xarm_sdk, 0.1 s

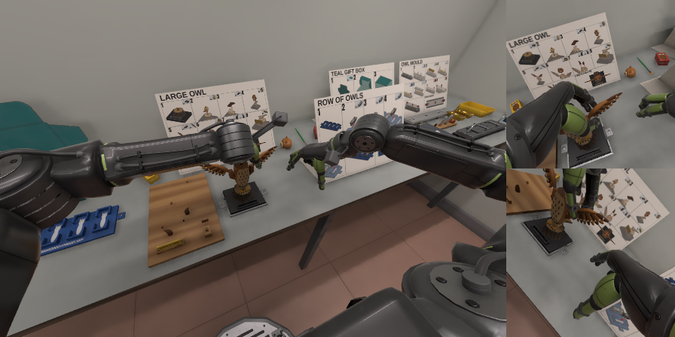R 413 -335 100, 0 2 -100, 94 34 0, 96, tips 15 -12 123, 24 106 124, 6 106 125, -10 40 66, -22 39 59. L 484 -197 147, 7 -42 -91, -100 -3 -6, 19, tips 15 -29 124, 24 -64 126, 6 -63 125, -10 -41 60, -22 -41 55. Base. Camera 99 -34 504, 68 -27 -68, -37 -93 0
right.set_servo_cartesian([412.6, -334.8, 100.1, 179.8, -1.1, 110.0])
right.set_gripper_position(850)
right.move_thumb(14.7, -11.7, 123.1)
right.move_index(23.8, 106.1, 124.1)
right.move_middle(6.0, 106.1, 125.1)
right.move_ring(-10.2, 40.2, 65.7)
right.move_little(-21.6, 39.3, 59.0)
left.set_servo_cartesian([484.4, -196.6, 147.2, -176.2, -24.8, -89.6])
left.set_gripper_position(170)
left.move_thumb(15.1, -29.3, 124.3)
left.move_index(24.1, -63.9, 125.8)
left.move_middle(6.2, -63.1, 125.1)
left.move_ring(-10.4, -41.2, 59.8)
left.move_little(-21.8, -40.7, 54.8)
base.move(0.0, 0.0, 0.0)

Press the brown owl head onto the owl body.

right.set_servo_cartesian([412.6, -334.7, 100.2, 179.7, -1.0, 110.0])
right.move_thumb(14.8, -11.6, 123.4)
right.move_index(24.0, 105.6, 124.5)
right.move_middle(5.9, 106.3, 125.1)
right.move_ring(-10.2, 40.1, 65.7)
right.move_little(-21.4, 39.3, 59.1)
left.set_servo_cartesian([484.7, -196.2, 147.4, -176.2, -24.8, -89.6])
left.set_gripper_position(160)
left.move_thumb(15.1, -30.3, 124.4)
left.move_index(23.7, -63.7, 125.8)
left.move_middle(6.3, -62.8, 125.1)
left.move_ring(-9.4, -38.8, 63.0)
left.move_little(-21.2, -40.0, 56.9)
